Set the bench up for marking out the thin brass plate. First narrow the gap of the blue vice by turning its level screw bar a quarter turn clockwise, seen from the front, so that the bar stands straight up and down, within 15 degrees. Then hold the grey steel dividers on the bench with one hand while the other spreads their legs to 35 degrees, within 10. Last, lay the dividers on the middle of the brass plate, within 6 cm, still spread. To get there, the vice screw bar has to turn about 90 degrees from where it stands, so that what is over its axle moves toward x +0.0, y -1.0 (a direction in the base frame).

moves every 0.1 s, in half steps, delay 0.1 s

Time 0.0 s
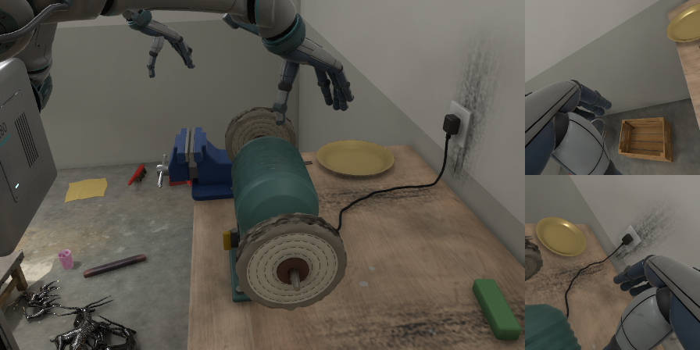C530 R514569424500600500582500557093t515490622i521603619m504605623r487605619l472601598e435512347 L434582537501600500418500442093t515510622i521397619m504395623r487394619l472398598e413507444

hold
Rt507504501i500503499m500501500
Rt534523501i501509496m500510498r500504498
Rt556553489i503523487m500519494r498514493l497504497
Rt552579469i505530479m500535482r497523486l494509493
Rt517588454i504527478m501531481r496529478l491515487
Rt487568459r497521483l491515485
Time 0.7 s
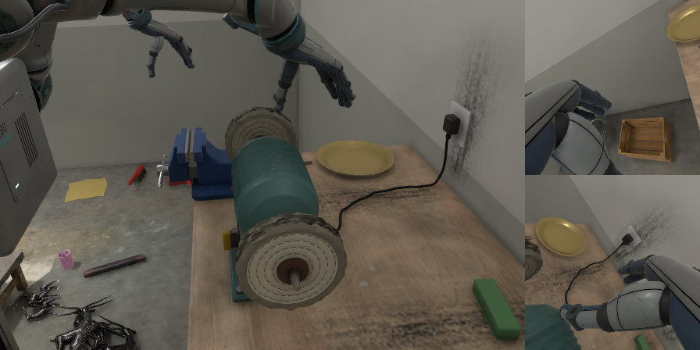C530 R514569424500600500582500557074t570536614i524624608m504625617r486618613l469605596e435512347 L434582537500600500418500442093t515510622i521397619m504395623r487394619l472398598e413507444

Rt481536478i501503497m500509492l495506493
Rt488511494i501498502r499505494l498502498
Rt494497506i501490510m500483513r500495505l500498502
Rt490488514i502487511m500427521r502450523l502479515
Rt482482517i502477517m501392488r506403506l511438515
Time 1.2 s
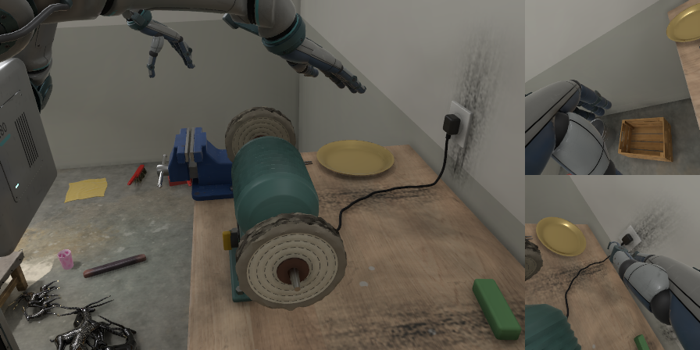C530 R514569424500600500582500557024t559600577i527635598m504643604r483639596l461617585e435512347 L434582537500600500418500442093t515510622i521397619m504395623r487394619l472398598e413507444

Rt478484513m501405459r508401473l517419490
Rt482489505m501451457r502434455l516433469
Rt490496501i500494503r501475462l511468468
Rt496497500m500497491l506493484
Rt500497501m500498493r501498493l503499495
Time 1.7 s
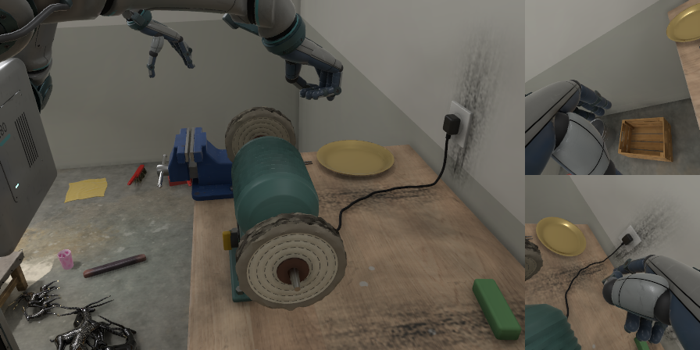C530 R514569424500600500582500557000t534581594i529612615m505530581r491528577l479530574e435512347 L434582537500600500418500442093t515510622i521397619m504395623r487394619l472398598e413507444

R487504505500498500500t500497502m500499494r500499497l501499497
R467510511502496498500t500498501r500500498l502500497
R442514514502492496500r500500498l501500497
R424518518502488496500
R411522523504488496500l501500498
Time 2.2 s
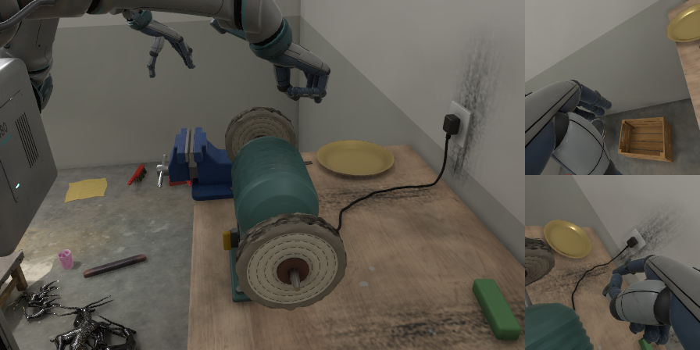C530 R507571426501600501580499560000t533578595i529611616m505529574r492526569l481529567e431509345 L434582537500600500418500442093t515510622i521397619m504395623r487394619l472398598e413507444

R407526524505488494500l501500498
R407528524505486494500l501500498e459478492
R409528525504486496500
R411528523504486496500
R411532523504488496500
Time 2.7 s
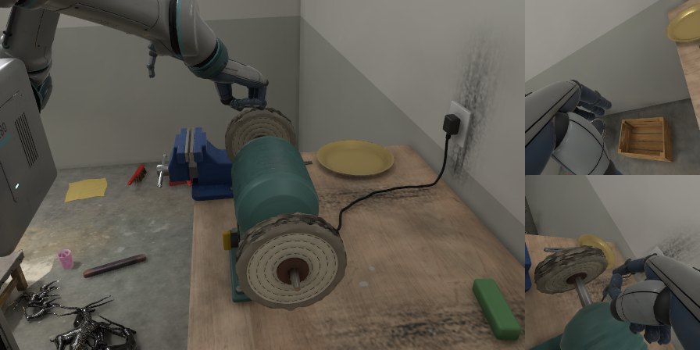C530 R483577432506600505572492569000t533578595i529611616m505529574r492526568l481529565e419502343 L434582537500600500418500442093t515510622i521397619m504395623r487394619l472398598e413507444

R419538522504488496500
R436540517502490498500
R446542515502492498500e472488533
R455540511502494498500e488494523
R459538510502494498500e499500514
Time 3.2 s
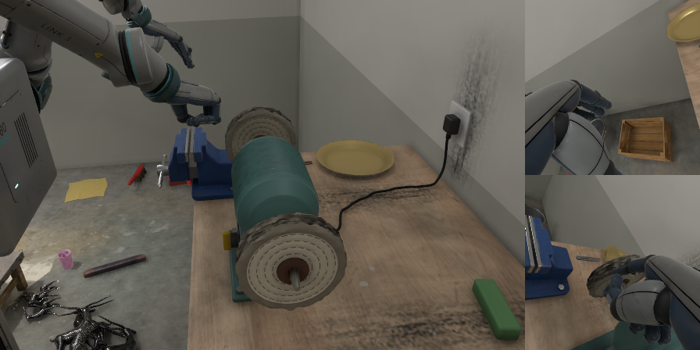C530 R463587438510599509564487576000t533578595i529611616m505529574r492526568l481529565e407496351 L434582537501600500418500442093t515510622i521397619m504395623r487394619l472398598e413507444

R459534510502494498500e514504503
R455538511502492500500e554518480
R444548514502492498500e598538464
R436556517504490496500e603548479
R431558521506490497500
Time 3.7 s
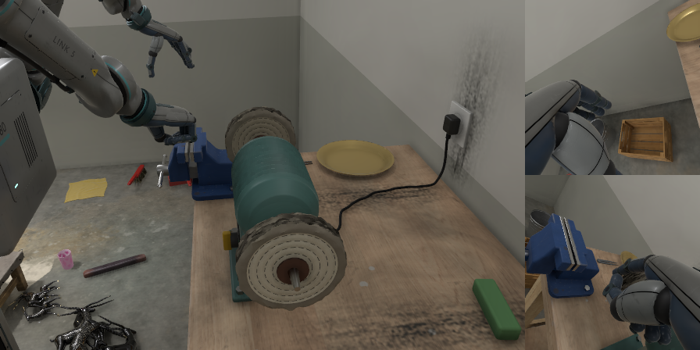C530 R450598441510599510559485580000t533578595i529611616m505529574r492526568l481529565e417500350 L434582537501600500418500442093t515510622i521397619m504395623r487394619l472398598e413507444

R427560525504490496500
R429562527504490496500
R437560526504490496500
R464536516
R492510503
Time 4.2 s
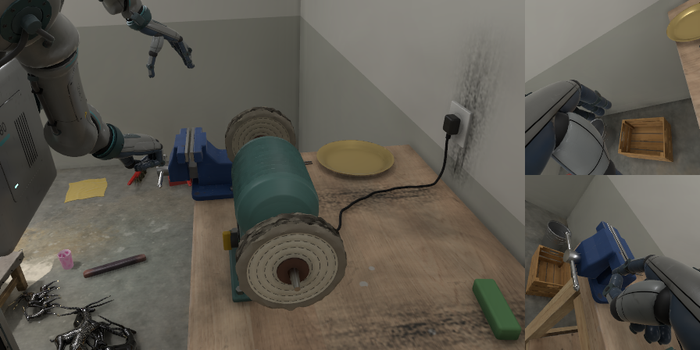C530 R433613447513598515551480584000t533578595i529611616m505529574r492526568l481529565e436513360 L434582537500600500419500442093t515510622i521397619m504395623r487394619l472398598e414507444

hold
R500500498
R499508506
R503536526
R504562543e529548569
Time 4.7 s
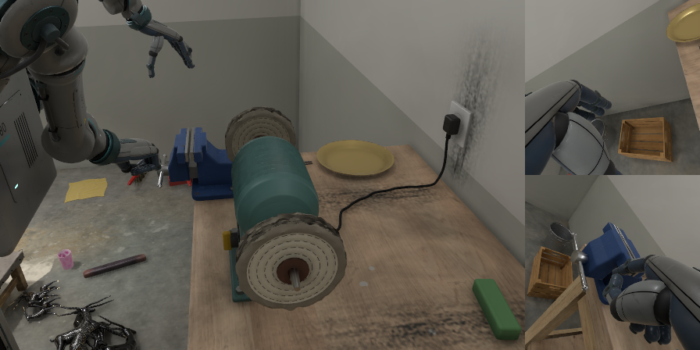C530 R430616448513598516550479584000t533578595i529611616m505529574r492526568l481529565e438514362 L434582537501600500418500442093t515510622i521397619m504395623r487394619l472398598e414507444

R505566549e527552573
R504558541e520550558
R502554516e522548538
R502556496e524548523
R502558496e529558515
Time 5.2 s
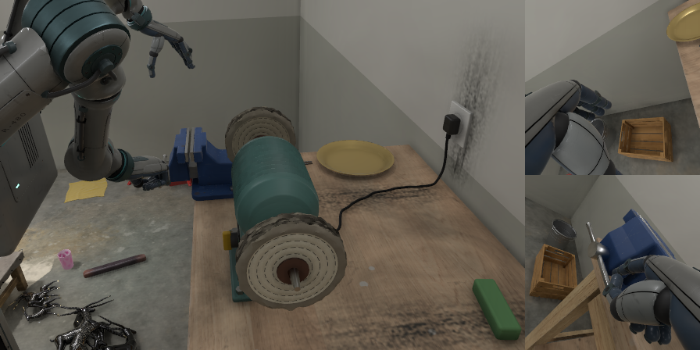C530 R431633458513598516550480584000t533578595i529611616m505529574r492526568l481529565e444527378 L434582537500600500418500442093t515510622i521397619m504395623r487394619l472398598e413507444

R501560506e533574511
R500558522e531580515
R496554534t500498503e527584515
R493544544t500498503i501499500e521586512
R491532547t500498503e508566519
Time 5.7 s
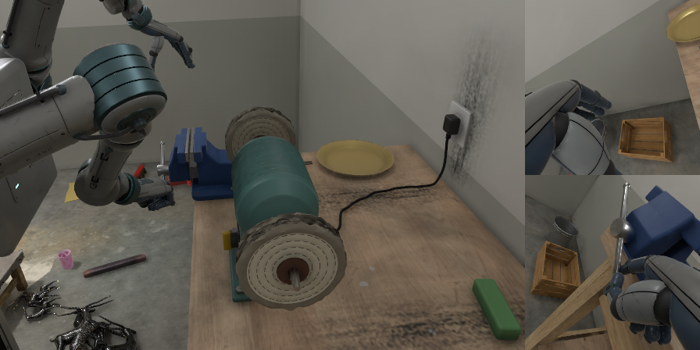C530 R431647461513598516550479584000t533579593i528611615m505529574r492526568l481529565e452546382 L434582537500600500418500442093t515510622i521397619m504395623r487394619l472398598e413507444

R489520547i502499500e502552518
R488510539t500500501i503499500e501542512
R490504523t500501499e499522508
Re500508502
Ri504499500
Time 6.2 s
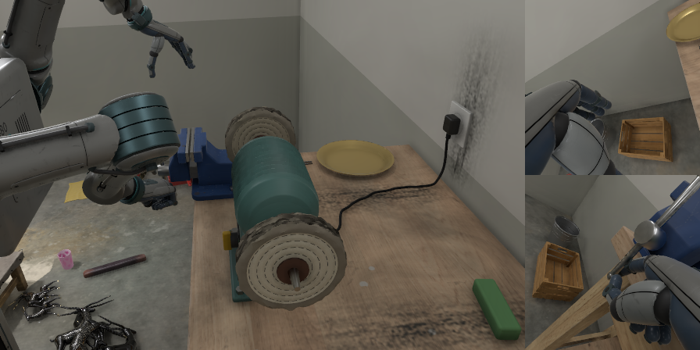C530 R430653471512598516551480584000t533577596i527610616m505529574r492526568l481529565e454560385 L434582537500600500418500442093t515510622i521397619m504395623r487394619l472398598e414507444

hold
Ri504498501
hold
R496498502 Li499500500m500507501r500502501
Ri503500500 Li497500500m500531498r500521503l500508504
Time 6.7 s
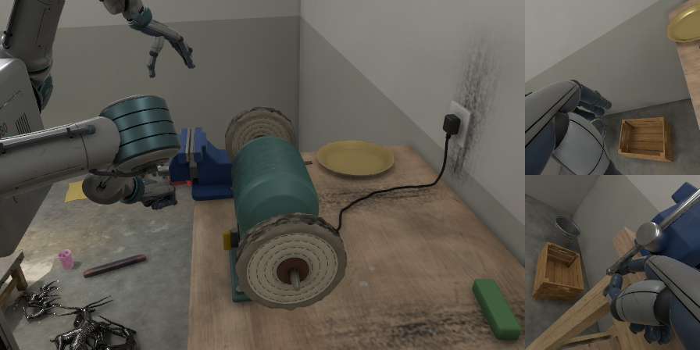C530 R430653471513598516551480584000t533578595i529609616m505529574r492526568l481529565e454561385 L434582537500600500418500442093t515510622i521397619m504395623r487394619l472398598e413507444

Li495500500m501551485r500546496l502530507
Ri503501500 Lm502555472r503565471l507557493
Li497500500m502537471r504551461l509558473
Lr503529463l508538470
Ri504500499 Lm501506491r502509480l504515477
